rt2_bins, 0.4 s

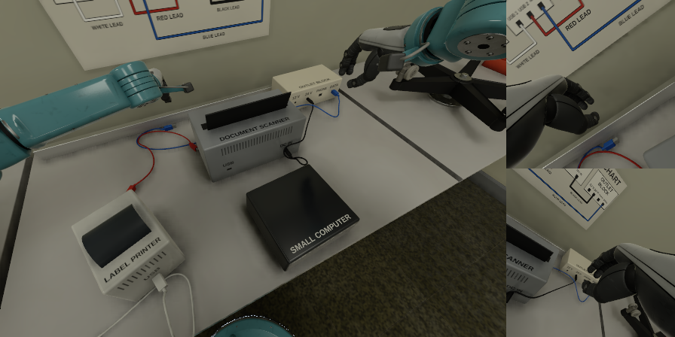R 583 -202 269, 26 5 -96, 95 17 26, 23, tips 18 51 120, 21 89 126, 4 88 125. L 716 249 142, 38 0 -93, -84 -42 -34, 22, tips 18 -51 120, 21 -88 126, 4 -88 125. Base. Head 0 52. Camera 191 1 493, 62 0 -79, 0 -100 0

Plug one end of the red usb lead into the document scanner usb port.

0 128 128 128 128 128 128 193 128 128 128 128 128 128 128 128 128 128 128 128 128 128 128 195 128 128 128 128 128 128 128 128 128 115 163 126 128 128
